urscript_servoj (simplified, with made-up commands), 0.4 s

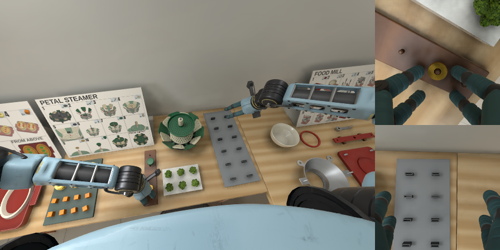R joints 98 72 -123 114 -120 49 -37, 495 -319 174, 42 2 -91, 4 -100 0, 112, tips 18 -66 131, 19 65 131, -19 65 132, -19 -65 131. L joints 68 44 -126 124 -137 63 -54, 247 149 26, 0 1 -100, -88 -47 -1, 32, tips 19 24 131, 19 -24 131, -19 -24 131, -19 24 131. Torso joints 834. Base. Head -9 57. Camera 122 -11 700, 53 -8 -84, -15 -99 0
right: servoj([1.7160, 1.2591, -2.1488, 1.9917, -2.0993, 0.8485, -0.6508])
right: rq_move(0)
right: set_thumb([0.018, -0.066, 0.131])
right: set_index([0.019, 0.065, 0.131])
right: set_middle([-0.019, 0.065, 0.132])
right: set_ring([-0.019, -0.065, 0.131])
left: servoj([1.1879, 0.7596, -2.1922, 2.1713, -2.3952, 1.0943, -0.9353])
left: rq_move(181)
left: set_thumb([0.019, 0.024, 0.131])
left: set_index([0.019, -0.024, 0.131])
left: set_middle([-0.019, -0.024, 0.131])
left: set_ring([-0.019, 0.024, 0.131])
set_torso([0.834])
set_base([0.000, 0.000, 0.0000])
set_head([-0.1517, 0.9984])

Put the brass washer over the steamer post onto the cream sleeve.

right: set_index([0.019, 0.066, 0.132])
right: set_middle([-0.019, 0.066, 0.131])
right: set_ring([-0.019, -0.066, 0.132])
left: rq_move(209)
left: set_thumb([0.019, 0.016, 0.131])
left: set_index([0.019, -0.018, 0.131])
left: set_middle([-0.019, -0.016, 0.131])
left: set_ring([-0.019, 0.016, 0.131])
set_base([0.000, 0.000, 0.0001])
set_head([-0.1503, 0.9979])
